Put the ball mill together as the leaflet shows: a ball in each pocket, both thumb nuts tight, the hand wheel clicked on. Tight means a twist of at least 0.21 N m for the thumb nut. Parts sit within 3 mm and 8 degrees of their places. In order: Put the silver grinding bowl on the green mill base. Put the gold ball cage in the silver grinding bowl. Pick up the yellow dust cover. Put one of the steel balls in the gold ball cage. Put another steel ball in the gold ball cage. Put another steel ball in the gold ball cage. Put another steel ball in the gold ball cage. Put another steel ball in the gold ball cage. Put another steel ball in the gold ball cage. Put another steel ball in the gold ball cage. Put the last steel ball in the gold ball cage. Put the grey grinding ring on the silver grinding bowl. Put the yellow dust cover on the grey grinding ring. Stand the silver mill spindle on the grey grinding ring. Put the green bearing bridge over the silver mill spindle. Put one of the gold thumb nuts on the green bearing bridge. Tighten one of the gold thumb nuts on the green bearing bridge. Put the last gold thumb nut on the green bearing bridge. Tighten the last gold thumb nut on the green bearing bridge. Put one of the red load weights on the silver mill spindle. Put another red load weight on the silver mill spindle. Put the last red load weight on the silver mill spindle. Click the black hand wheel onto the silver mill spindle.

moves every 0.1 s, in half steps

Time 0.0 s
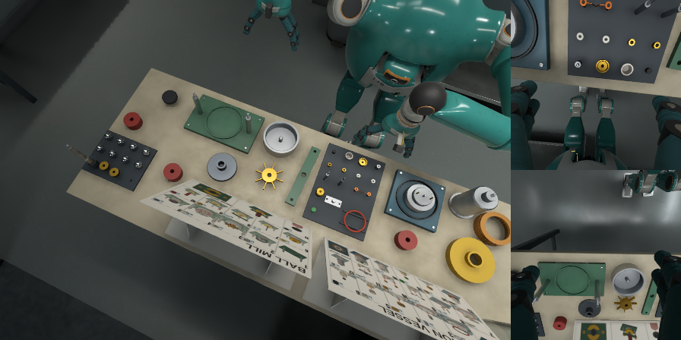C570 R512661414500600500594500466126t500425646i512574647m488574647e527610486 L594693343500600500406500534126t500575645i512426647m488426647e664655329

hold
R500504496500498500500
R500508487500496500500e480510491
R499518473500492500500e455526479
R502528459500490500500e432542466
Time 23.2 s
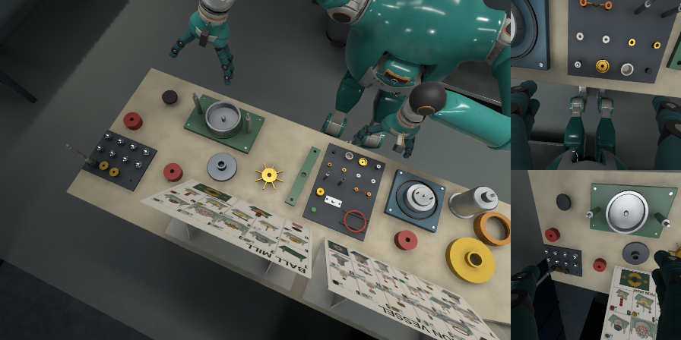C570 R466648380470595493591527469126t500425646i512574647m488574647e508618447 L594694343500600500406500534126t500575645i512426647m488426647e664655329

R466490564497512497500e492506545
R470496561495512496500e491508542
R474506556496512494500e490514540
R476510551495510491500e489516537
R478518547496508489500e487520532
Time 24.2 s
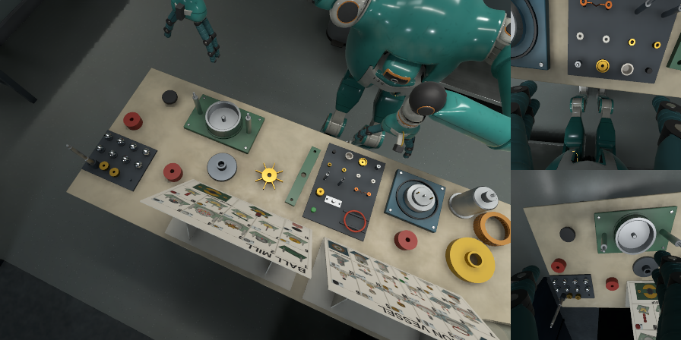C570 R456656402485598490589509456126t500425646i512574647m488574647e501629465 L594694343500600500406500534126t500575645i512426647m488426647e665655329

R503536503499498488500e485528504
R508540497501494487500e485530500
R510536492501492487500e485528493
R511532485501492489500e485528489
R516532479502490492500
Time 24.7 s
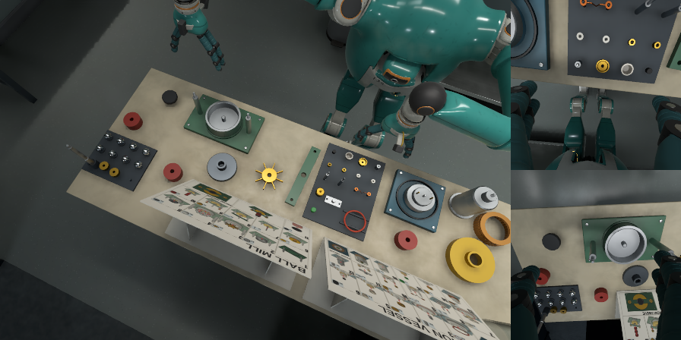C570 R459666400498599489592498461126t500425646i512574647m488574647e497636464 L594694343500600500406500534126t500575645i512426647m488426647e665655329

R519526474502488492500
R520524472503488493500e489520477
R521520468503486495500
R525514465502486496500
R524514467503486497500e495510473
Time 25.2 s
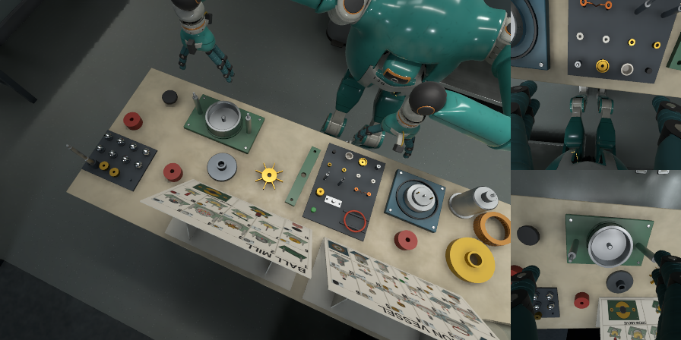C570 R465672392504600492596494473126t500425646i512574647m488574647e494642458 L594694343500600500406500534126t500575645i512426647m488426647e665654329

R524506467503486499500e497502474
R527500466503484499500e497500472
R526500468502486501500e498500475
R524500472502488501500e498498475
R523496475504488502500e500498476
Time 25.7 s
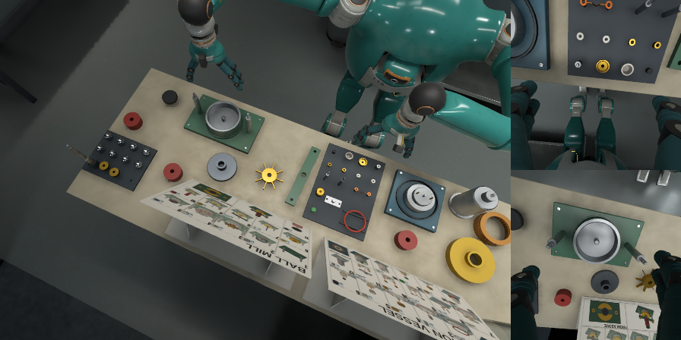C570 R471672384505600495599495485126t500425646i512574647m488574647e494642451 L594693343500600500406500534126t500575645i512426647m488426647e664655329

R523492475504488502500e501494478
R520494476503490503500e500494480
R518494480501490503500e501492483
R515496483503492503500e503494484
R514494484503492503500e503496484
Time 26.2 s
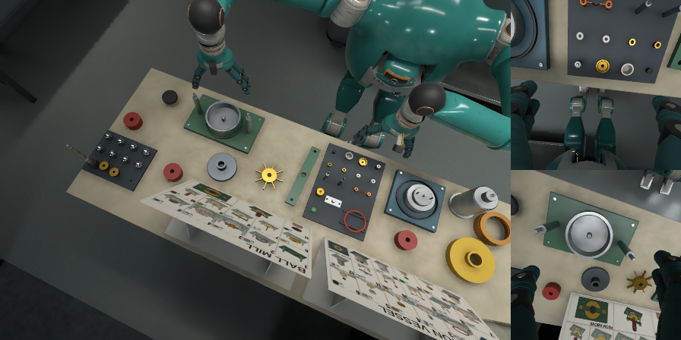C570 R476670378502600499600498494126t500425646i512574647m488574647e494640446 L594694343500600500406500534126t500575645i512426647m488426647e664655329

R512490488501494503500e503494488
R510492492501496503500e502494492
R508494493501496503500e501494494
R505496494
R504502495
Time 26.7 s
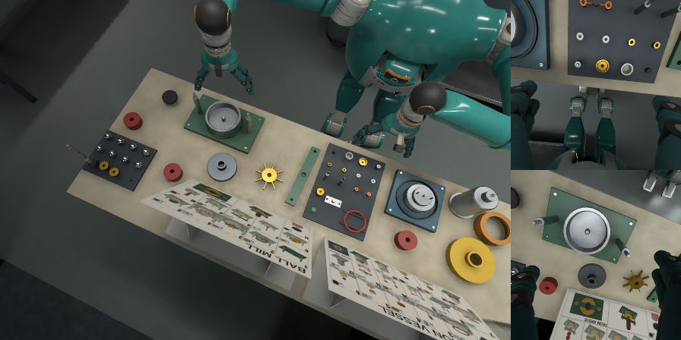C570 R478669376500600499600500498126t500425646i512574647m488574647e494639443 L594693343500600500406500534126t500575645i512426647m488426647e665654329

R503500497500498500500
hold
hold
hold
R506504492t500501500i500499500m500499500
R513508482t500506502i500496501m500495501
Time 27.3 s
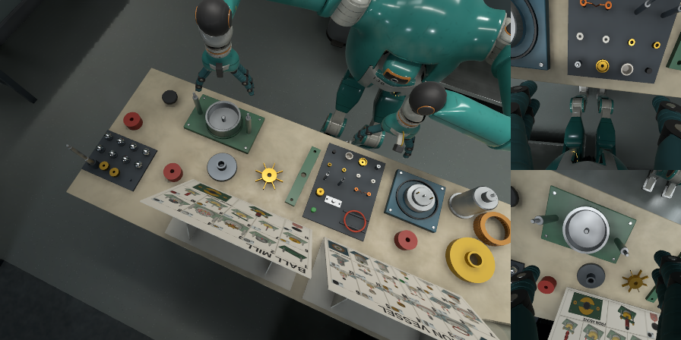C570 R479669376500600499600500499126t500426646i512573647m488574647e494639443 L594693343500600500406500534126t500575645i512426647m488426647e665654329

R523512469t500503500i500499500m500498500
R532514455t500507503i500494502m500494502
R540520442t500500499i500499499m500500499
R545526431t500506499i500494499m500494499
R550528426t500507498i500492498m500492498
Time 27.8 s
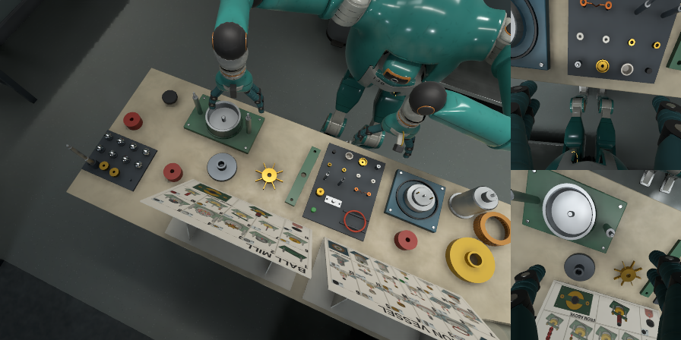C570 R488674362500600500600500499119t500432647i512568648m488568648e495640432 L594693343500600500406500534126t500575645i512426647m488426647e665654329

R552530425500500500500t500508499i500491499m500491499e516504437
R554530426t500508499i500490499m500490499
R553532428500500500500t500507500
R550538431t500506500
R545550437t500506500i500492500m500492500
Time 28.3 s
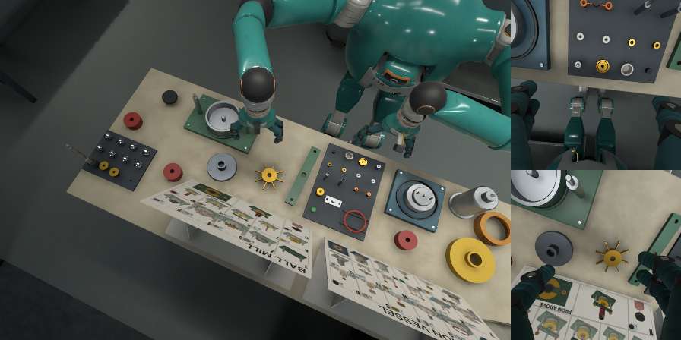C570 R502683343500600500600500499094t500444646i512555646m488555646e500643414 L594693343500600499406500534126t500575645i512426647m488426647e664655328

R538564447t500506499i500494500m500494500
R530576459t500507499i500494500m500494500
R520580472t500507500i500494500m500495500
R512576479t500507500i500494500m500494500
R508568484t500506500i500494500m500495500
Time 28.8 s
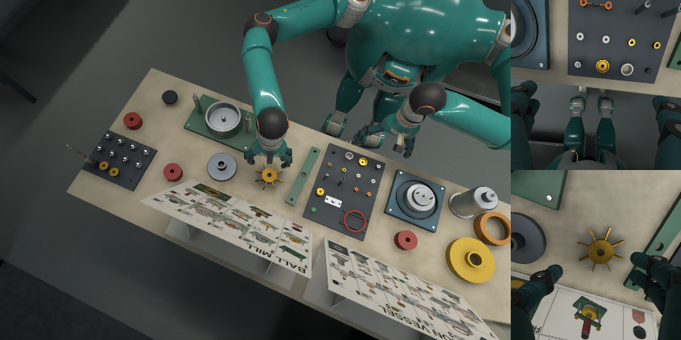C570 R509702332500600500600500499075t500454645i512546646m488546646e503651405 L594693343500600500406500534126t500575645i512426647m488426647e664655328

R506560487t500499500i500495500m500495500
R507550490t500499500m500496500
R506540492t500501500m500499500
R504528495t500508500i500496500m500496500
R503518497t500503500i500499500m500498500
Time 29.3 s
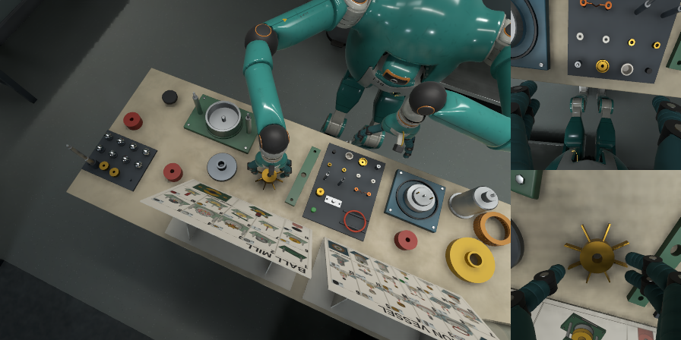C570 R511715329500600500600500499067t500457645i512541646m488541646e504657403 L594693343500600500406500534126t500575645i512426647m488426647e664655328

R503510499t500504500i500496500m500496500
Rt500499500i500501500m500500501
Ri500501500m500501500
Rm500501500
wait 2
R499504502500494500500t500501500i500499500m500499500
R499508502500488500500i500500501
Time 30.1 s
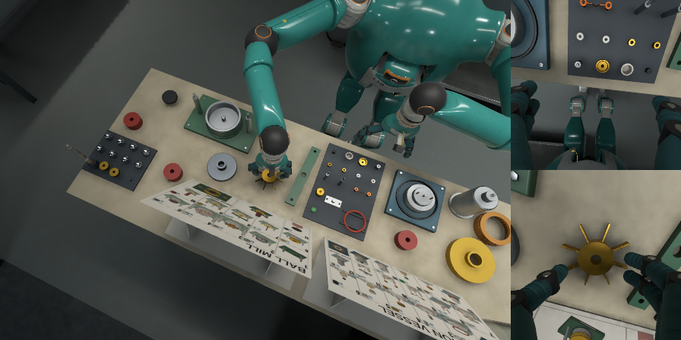C570 R511716329500600500600500499064t500459645i512540646m488540647e504657403 L594693343500600500406500534126t500575645i512426647m488426647e664655328

R498512504500486500500t500504500i500497500m500497500
R500512504500484500500t500503500
R500512504500482500500t500504500i500497500m500497500
R500514504498482499500t500501500m500499500
R498518504498486499500
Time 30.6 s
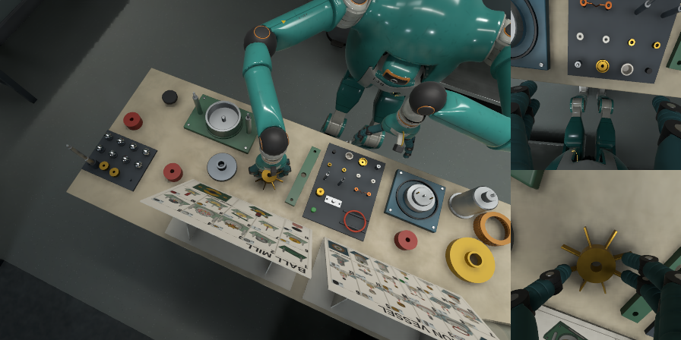C570 R511720331500600499599500516057t500463645i512537647m488537647e503659404 L594693343500600500406500534126t500575645i512426647m488426647e664655328

R499520502500490500500
R500518500
R501514498
R500508500
hold
